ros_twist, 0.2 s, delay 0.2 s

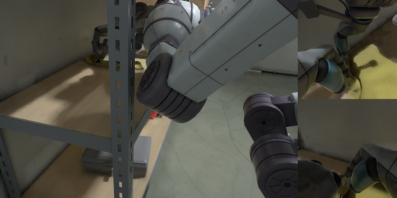R 785 -304 491, 2 61 -80, 96 21 18, 0, tips 24 49 152, 25 70 154, 9 56 78. L 679 -309 493, 22 12 -97, -97 -3 -22, 0, tips 24 -49 152, 27 -69 154, 9 -56 79. Camera 359 517 757, 22 -86 -45, -96 -27 4

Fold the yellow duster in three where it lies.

right_twist: {linear: {x: -0.001, y: 0.005, z: 0.000}, angular: {x: 0.00, y: 0.00, z: 0.00}}
right_gripper: {position: 0.000}
right_thumb: {thumb_x: -0.002, thumb_y: -0.008, thumb_z: 0.005}
right_index: {index_x: -0.002, index_y: 0.006, index_z: 0.006}
right_middle: {middle_x: 0.000, middle_y: 0.000, middle_z: 0.000}
left_twist: {linear: {x: -0.002, y: 0.000, z: 0.003}, angular: {x: -0.01, y: 0.02, z: 0.01}}
left_gripper: {position: 0.000}
left_thumb: {thumb_x: -0.003, thumb_y: 0.008, thumb_z: 0.005}
left_index: {index_x: -0.003, index_y: -0.009, index_z: 0.003}
left_middle: {middle_x: 0.000, middle_y: 0.000, middle_z: 0.000}
